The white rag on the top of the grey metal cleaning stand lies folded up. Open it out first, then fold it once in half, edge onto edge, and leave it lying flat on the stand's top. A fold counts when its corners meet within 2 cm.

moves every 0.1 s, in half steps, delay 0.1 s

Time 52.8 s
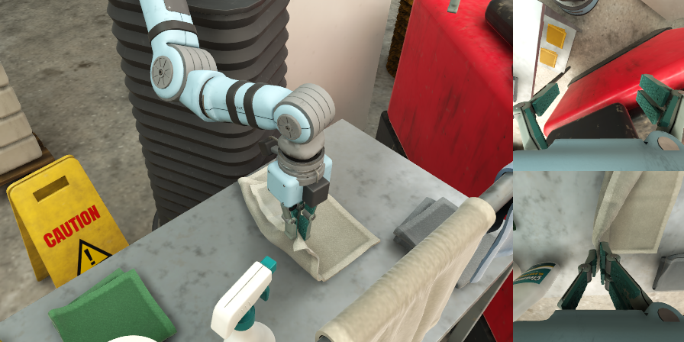C545 R514646366500600500581500559005e470599405 L612614504500600500542500591120e560575528

hold
hold
R527492517503500497500
R555488537505500494500
R568494547505500494500
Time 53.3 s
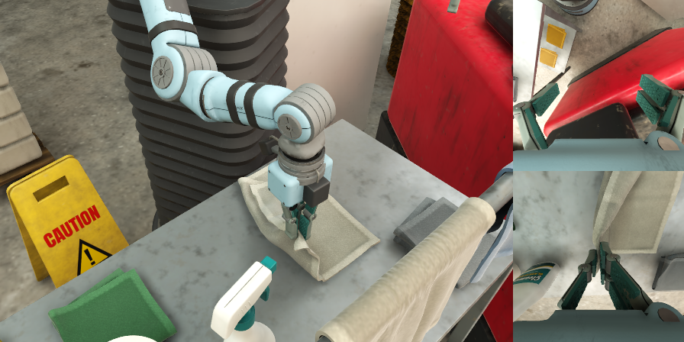C545 R519645369502600502581497559005e474599406 L612614503500600500542500591120e560575527

R568506547503500493500
R566522546503500493500
R560534543503500493500
R553546540
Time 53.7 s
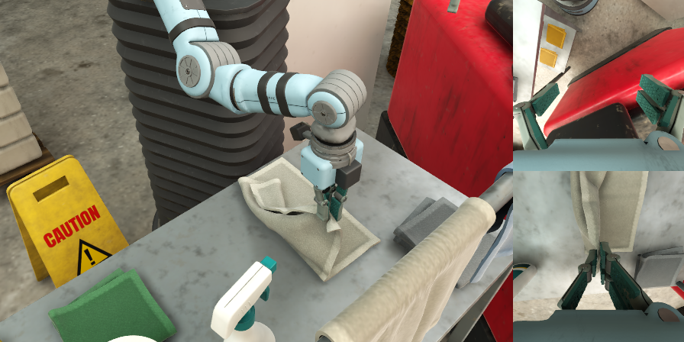C545 R532648377506600504580493559005e483601412 L612614504500600500542500591120e560575527

R546556535502500494500
R537560527
R531560522
R520556516
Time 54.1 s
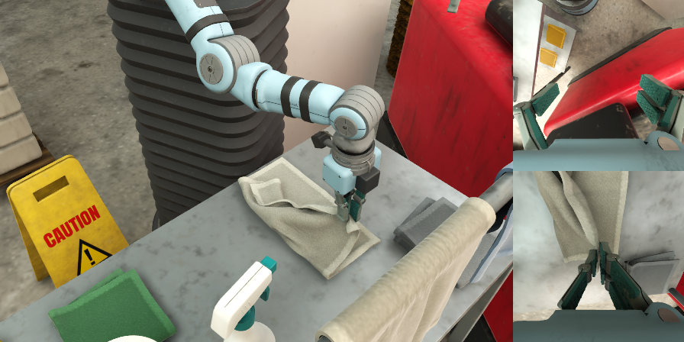C545 R540659384508600506580490559004e489601418 L612614503500600500542500591120e560575527

R515552510
R508534506
hold
hold
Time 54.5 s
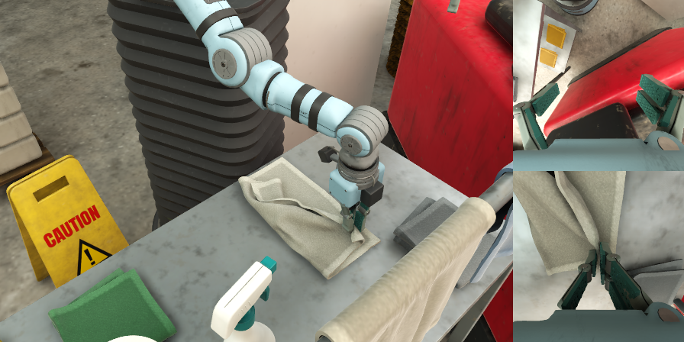C545 R543668386508599506580490559004e492600420 L612614503500600500542500591120e560575527

R498500499
hold
hold
R508506493
